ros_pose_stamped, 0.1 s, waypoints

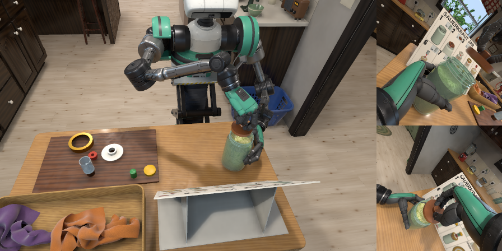R 583 34 229, 6 6 -100, 79 61 9, 16, tips 15 31 124, 24 61 125, 6 61 125, -10 43 56, -22 42 51. L 585 51 89, 29 -94 -20, -96 -29 -1, 96, tips 15 12 123, 21 -104 125, 4 -98 125, -13 -98 122, -28 -94 107. Base. Camera 1068 -250 760, -67 14 -73, 15 99 5
right_pose: {position: {x: 0.5835, y: 0.0342, z: 0.2291}, orientation: {x: 0.440, y: 0.897, z: 0.040, w: 0.017}}
right_gripper: {position: 0.0157}
right_thumb: {thumb_x: 0.0147, thumb_y: 0.0307, thumb_z: 0.1241}
right_index: {index_x: 0.0236, index_y: 0.0614, index_z: 0.1251}
right_middle: {middle_x: 0.0059, middle_y: 0.0614, middle_z: 0.1245}
right_ring: {ring_x: -0.0101, ring_y: 0.0434, ring_z: 0.0557}
right_little: {little_x: -0.0219, little_y: 0.0418, little_z: 0.0507}
left_pose: {position: {x: 0.5847, y: 0.0505, z: 0.0892}, orientation: {x: 0.621, y: -0.464, z: 0.509, w: 0.374}}
left_gripper: {position: 0.0960}
left_thumb: {thumb_x: 0.0150, thumb_y: 0.0122, thumb_z: 0.1230}
left_index: {index_x: 0.0208, index_y: -0.1036, index_z: 0.1249}
left_middle: {middle_x: 0.0045, middle_y: -0.0981, middle_z: 0.1252}
left_ring: {ring_x: -0.0129, ring_y: -0.0978, ring_z: 0.1224}
left_little: {little_x: -0.0279, little_y: -0.0941, little_z: 0.1074}
base: {forward: 0.0000, left: 0.0000, turn_left: 0.000}

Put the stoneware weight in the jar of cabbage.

right_pose: {position: {x: 0.5830, y: 0.0444, z: 0.2151}, orientation: {x: 0.440, y: 0.897, z: 0.043, w: 0.018}}
right_gripper: {position: 0.0013}
right_thumb: {thumb_x: 0.0171, thumb_y: 0.0490, thumb_z: 0.1181}
right_index: {index_x: 0.0219, index_y: 0.0512, index_z: 0.1219}
right_middle: {middle_x: 0.0062, middle_y: 0.0538, middle_z: 0.1210}
right_ring: {ring_x: -0.0102, ring_y: 0.0436, ring_z: 0.0555}
right_little: {little_x: -0.0212, little_y: 0.0410, little_z: 0.0514}
left_pose: {position: {x: 0.5826, y: 0.0488, z: 0.0899}, orientation: {x: 0.623, y: -0.464, z: 0.508, w: 0.373}}
left_gripper: {position: 0.0823}
left_thumb: {thumb_x: 0.0152, thumb_y: -0.0050, thumb_z: 0.1272}
left_index: {index_x: 0.0206, index_y: -0.0951, index_z: 0.1278}
left_middle: {middle_x: 0.0048, middle_y: -0.0902, middle_z: 0.1247}
left_ring: {ring_x: -0.0123, ring_y: -0.0968, ring_z: 0.1223}
left_little: {little_x: -0.0279, little_y: -0.0941, little_z: 0.1076}
base: {forward: 0.0000, left: 0.0002, turn_left: 0.000}
